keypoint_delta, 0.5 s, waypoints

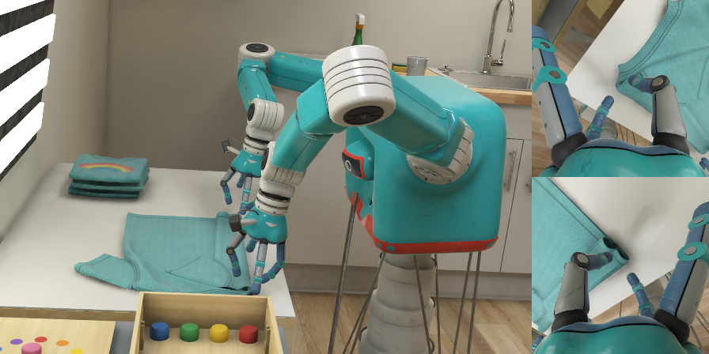R -15 554 1695, -20 98 -1, 98 20 7, 33, tips 0 -24 123, 96 0 108, 0 23 123, -96 0 108. L 18 555 1288, -20 98 -2, -98 -20 -7, 33, tips 0 24 123, 96 0 109, 0 -23 123, -96 0 108. Base. Camera 1343, 2 28 96, 100 -8 0

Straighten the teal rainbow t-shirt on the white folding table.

R418383494535515502547496503t500497500i499500500m500503500r500500500 L413387508536514502547496503t500503500i500500500m500496500r500500500 B500500500
